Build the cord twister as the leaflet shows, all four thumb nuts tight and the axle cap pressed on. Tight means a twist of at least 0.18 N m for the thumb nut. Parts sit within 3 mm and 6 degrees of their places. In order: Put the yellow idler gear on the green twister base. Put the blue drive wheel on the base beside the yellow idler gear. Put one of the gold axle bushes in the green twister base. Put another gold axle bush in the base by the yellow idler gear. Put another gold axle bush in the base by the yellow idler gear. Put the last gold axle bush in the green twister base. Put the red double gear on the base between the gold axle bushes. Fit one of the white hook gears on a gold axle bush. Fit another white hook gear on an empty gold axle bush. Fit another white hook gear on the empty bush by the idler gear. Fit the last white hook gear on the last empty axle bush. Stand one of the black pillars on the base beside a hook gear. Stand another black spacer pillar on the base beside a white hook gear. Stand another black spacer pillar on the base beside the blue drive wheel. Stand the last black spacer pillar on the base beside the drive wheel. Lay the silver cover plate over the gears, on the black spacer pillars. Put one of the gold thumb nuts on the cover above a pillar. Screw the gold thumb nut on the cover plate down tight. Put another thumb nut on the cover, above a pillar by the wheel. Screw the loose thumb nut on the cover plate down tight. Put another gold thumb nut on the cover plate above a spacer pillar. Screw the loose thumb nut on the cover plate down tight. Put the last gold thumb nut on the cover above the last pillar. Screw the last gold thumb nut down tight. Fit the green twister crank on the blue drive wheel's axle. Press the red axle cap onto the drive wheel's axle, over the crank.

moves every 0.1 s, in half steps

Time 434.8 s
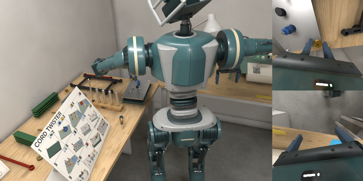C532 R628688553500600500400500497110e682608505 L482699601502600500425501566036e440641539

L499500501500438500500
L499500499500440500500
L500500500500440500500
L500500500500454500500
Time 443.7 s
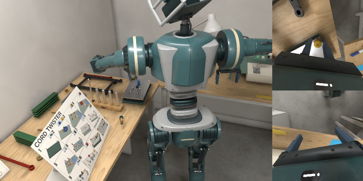C532 R628688553500600500400500497110e682608505 L481699601501600499582500558036e438637540

L500500500499438501500
L500500500499440501500
L500500500500440500500
L500502500500440500500
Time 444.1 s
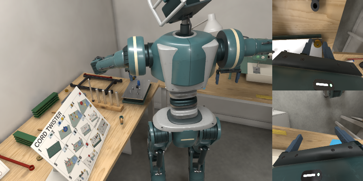C532 R628688553500600500400500497110e682608505 L481699601501600499546501589036e439639539

L501500501500440500500
L500500500500440500500
L500500500500440500500
L500500500500440500500
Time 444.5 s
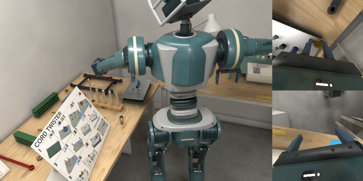C532 R628688553500600500400500497110e682608505 L482699601502600500502500600036e440641539

L500500500500440500500
L500500500500440500500
L500500500499438499500
L500500500499440499500
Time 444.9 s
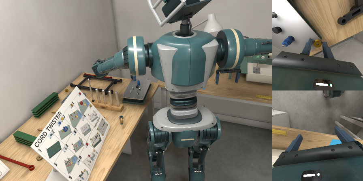C532 R628688553500600500400500497110e682608505 L482699601502600500457501590036e441643538

L500500500499440501500
L500500500499440501500
L500500500500440500500
L500502500500440500500
